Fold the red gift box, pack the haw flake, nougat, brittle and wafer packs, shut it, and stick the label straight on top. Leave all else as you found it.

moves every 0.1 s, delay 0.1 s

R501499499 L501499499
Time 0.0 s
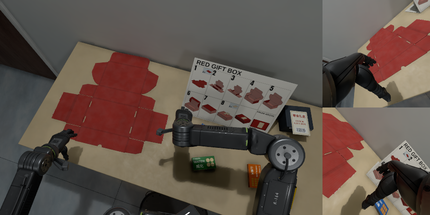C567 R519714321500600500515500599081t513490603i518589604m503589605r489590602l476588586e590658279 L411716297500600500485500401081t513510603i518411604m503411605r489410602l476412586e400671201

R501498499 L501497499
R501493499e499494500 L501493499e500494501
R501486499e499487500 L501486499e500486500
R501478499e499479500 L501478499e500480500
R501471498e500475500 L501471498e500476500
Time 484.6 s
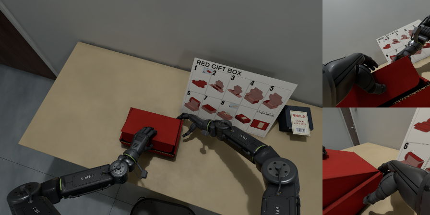C567 R525741325429567477469500595072t513497605i517583605m503582605r489582603l477582589e589667262 L493723307548578540481554418051t512493604i518429606m503429605r489429602l477428592e398686246

hold
hold
Ri502494502 L501501501
Ri502493502 L501503500
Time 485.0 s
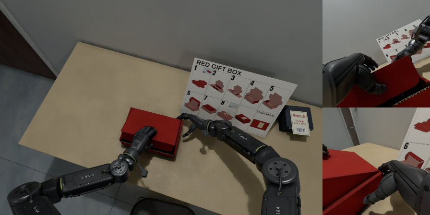C567 R525741325429567477469500595072t513497605i517583605m503582605r489582603l477582589e589667262 L493723308548578540481554418051t512492604i518429606m503429605r489429602l477428592e398686246

L501505500e502502502
L501507499t500495501e503502501
Ri502493501 L501508500
Ri502492501 L501508500
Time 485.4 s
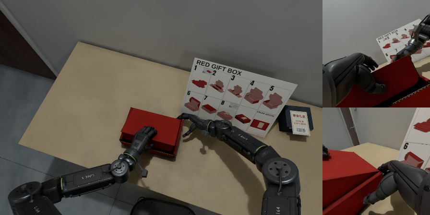C567 R525741325429567477469500595072t513497605i517583605m503582605r489582603l477582589e589667262 L493725308548578540481554418050t512492604i518429606m503429605r489429602l477428592e398686246

L501508500
L501507499
L501505499t501495500
L501504499
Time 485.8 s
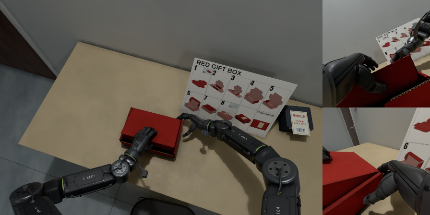C567 R525741325429567477469500595072t513497605i518582605m503582605r489582603l477582589e589667262 L493727308548578540481554418050t512492605i518429606m503429605r489429602l477428592e399687245

L500502498t501496500
L500501496
Ri502493501 L499500493
L499500491
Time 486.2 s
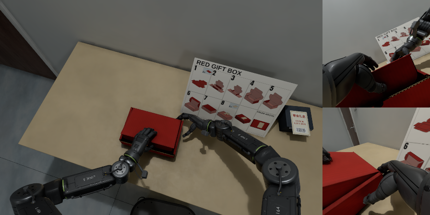C567 R525741325429567477469500595071t513497605i518581605m503582605r489582603l477582589e589667261 L493728307548578540481554418050t513491605i518429606m503429605r489429602l477428592e398688245

L498501489r501500501
Ri501495501 L498501489t500497499
Ri501497501 L498501489r501502500
Ri500498501 L498501490r500503500
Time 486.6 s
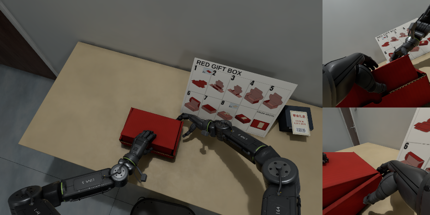C567 R525741325429567477469500595069t513497605i519577606m503582605r489582603l477582589e589667261 L492728304548578541481554418050t512491604i518429606m503428605r490426603l477428592e397687243

Ri500501500 L499501492m500502500r500504500
Ri499504499 L499501494
Ri499505499 Lt500500501m500503500r500505500
Lt500502501
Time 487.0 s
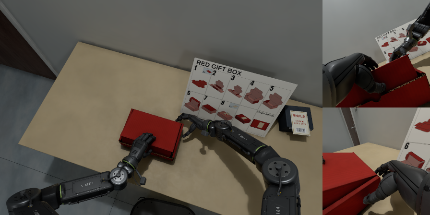C567 R525741325429567477469500595070t513497605i519578606m503582605r489582603l477582589e589667262 L491729302548578541481555419048t513489604i518429606m503428605r490426602l477428592e397687241

Lt500503501m500503500r500506499
L500500498t500502500m500503500
hold
Lm500503500r499505500
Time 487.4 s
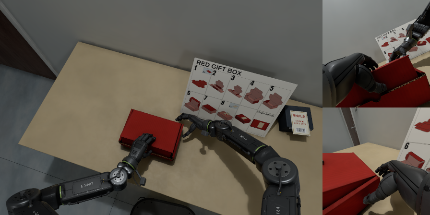C567 R525741325429567477469500595071t513497605i518581606m503582605r489582603l477582589e589667262 L491729301548578541481555419050t513491605i518429606m503429605r490428602l477428592e397687241

hold
L500500498499500500500t500505500i500496500m500498500r499500500l500496499
L500500497496500501500t500510500i500490500m500490500r500493501l500491497
L499499496492500502500t500511500i500490500m500487500r500490500l500491497
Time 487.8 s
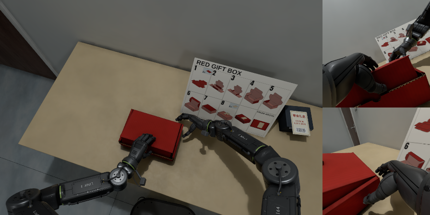C567 R525741325429567477469500595071t513497605i518581606m503582605r489582603l477582589e589667262 L491729301548578540480554418057t512496605i518425606m503427606r489427602l477424591e397687242

L499498495488500504500m500490499r500490500
L499498493486500505500m500497500
L499497494485500505500r500498500
L500496495486500505500m500501500
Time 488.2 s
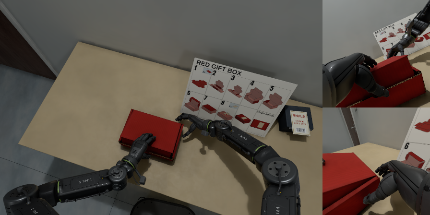C567 R525741325429567477469500595071t513497605i518581606m503582605r489582603l477582589e589667262 L490729299544586528479540411073t512503605i518419606m503418606r489416602l477418589e395684245

L500496497488500504500
L500498497491500503500r500503500
L500501497m500502500
L500504496r500504500
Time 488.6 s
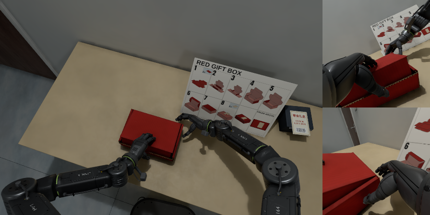C567 R525741325429567477469500595071t513497605i518581606m503582605r489582603l477582589e589667262 L490728298541590518477528407073t512503605i518419606m503416605r489415602l477418589e395681249

L500506496m500503500r500505501
L500507496
L500507497
L500507497m500503501r500505501
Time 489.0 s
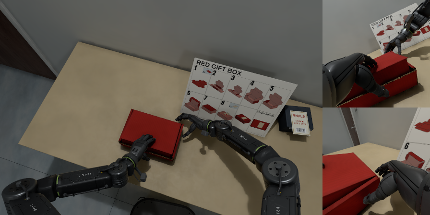C567 R525741325429567477469500595071t513497605i518581606m503582605r489582603l477582589e589667262 L490730297541590517477528407073t512503605i518419606m503418605r489417602l477418589e396682248

L500507497
L500507497
L500507497m500502500
L500507498e501501502
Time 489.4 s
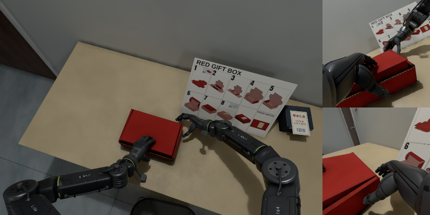C567 R525741325429567477469500595071t513497605i518581606m503582605r489582603l477582589e589667262 L490732297541590517477528407072t512503605i518419606m503419606r489418602l477418589e396683247

L500507498r500504500
L500507498
Lm500500499
Lm500499500
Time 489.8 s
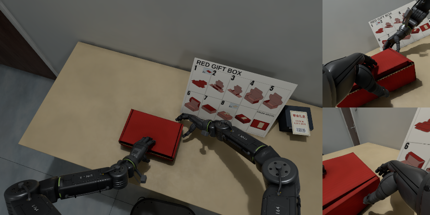C567 R525741325429567477469500595071t513497605i518581606m503582605r489582603l477582589e589667262 L490735296541590517477528407071t512503605i518419606m504420605r490419602l477418589e396683247

Lm500498500r500503501
Lr500503501
L500500499
hold
Lr500502500
L500501499
L500502499
L500504499
L500504499
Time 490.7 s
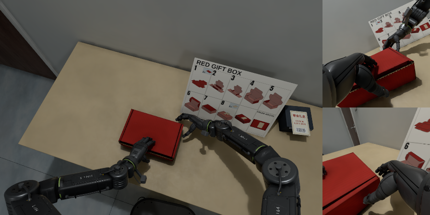C567 R525741325429567477469500595071t513497605i518581606m503582605r489582603l477582589e589667262 L490735296541590517477528407072t512503605i518419606m503418605r490419602l477418589e396684247

L500504499r499502501
L500504499
L500505499r499501501
L500505499r499501500
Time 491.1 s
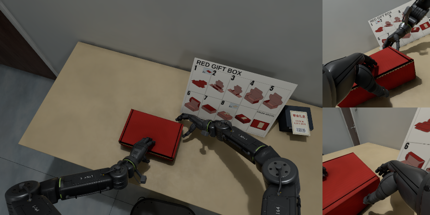C567 R525741325429567477469500595071t513497605i518581606m503582605r489582603l477582589e589667262 L490737296541590517477528407072t512503605i518419606m503418605r490419603l477418589e397684247

L500505499
L500506499r498501500
L501507499
L500499500499500500500
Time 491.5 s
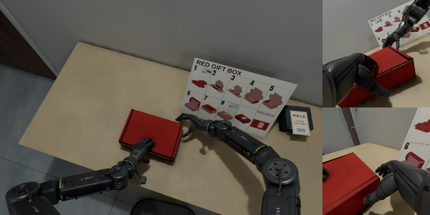C567 R525741325429567477469500595071t513497605i518581606m503582605r489582603l477582589e589667262 L490737296541590518477529407073t512503605i518419606m504418605r490417602l477418589e397685246

hold
Lr497504501
hold
L500500499r498502501
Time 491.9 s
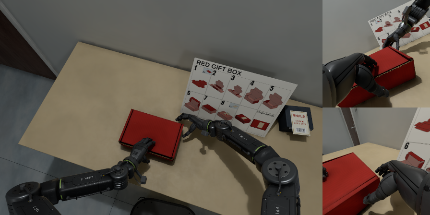C567 R525741325429567477469500595071t513497605i518581606m503582605r489582603l477582589e589667262 L490737296541590518477529407072t512503605i518419606m504418605r490418602l477418589e397685246

hold
R503496498 L500498499499500500500
R509490497 L500494499
R519481494 L500486500
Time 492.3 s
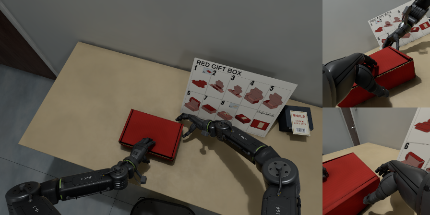C567 R525741325429567477469500595071t513497605i518581606m503582605r489582603l477582589e590666261 L490737296541590517477528407072t512503605i518419606m504418605r489418603l477418589e396684247

R531473490501501500500 L500477500499501500500r500500499
R540468486502501499500 L499471502500503501500r501499499
R545468481504502498500 L496470507500505503500r501498499
R547470479505503498500 L495472511501508504500
